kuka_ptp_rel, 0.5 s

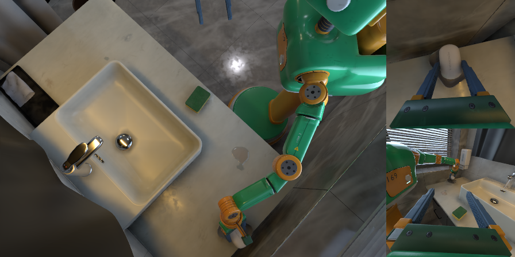R joints 50 48 -22 88 -44 90 -57, 347 -88 305, -14 97 -18, 99 14 -2, 80. L joints 65 72 -71 45 -122 79 104, 276 604 71, -19 46 -87, 81 57 12, 54. Torso joints 776. Camera 414 422 1109, 1 -19 -98, -100 1 -1

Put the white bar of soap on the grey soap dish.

R: PTP_REL {A1 -0.07, A2 0.07, A3 0.05, A4 0.16, A5 0.04, A6 -0.06, A7 0.04}
L: PTP_REL {A1 -3.03, A2 -5.49, A3 -0.29, A4 -8.26, A5 0.78, A6 -4.66, A7 0.44}
L: GRIP(44.0)
